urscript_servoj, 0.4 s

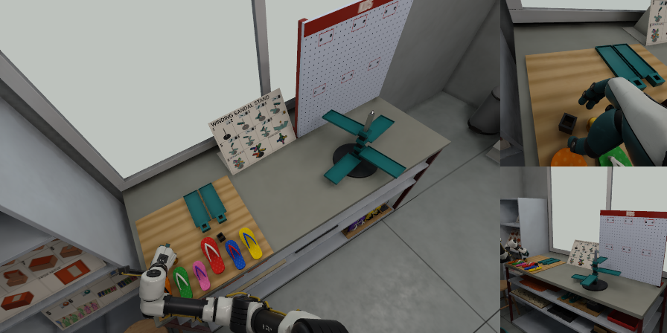R joints 31 15 73 -27 -82 104, 573 -466 75, 44 -8 -89, -18 -98 -1, 54, tips 15 12 124, 24 81 126, 6 82 126, -10 41 66, -22 39 60. Torso joints 330. Base. Camera 87 -188 1025, 10 -60 -79, -99 -1 -12
servoj([0.5454, 0.2574, 1.2712, -0.4641, -1.4284, 1.8121])
rq_move(111)
set_thumb([0.015, 0.012, 0.124])
set_index([0.024, 0.081, 0.126])
set_middle([0.006, 0.082, 0.126])
set_ring([-0.010, 0.041, 0.066])
set_little([-0.022, 0.039, 0.060])
set_torso([0.330])
set_base([0.000, 0.000, 0.0000])

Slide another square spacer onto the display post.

servoj([0.5489, 0.2536, 1.2672, -0.4684, -1.4272, 1.8119])
set_index([0.024, 0.081, 0.125])
set_middle([0.006, 0.082, 0.125])
set_ring([-0.010, 0.041, 0.065])
set_little([-0.021, 0.039, 0.059])
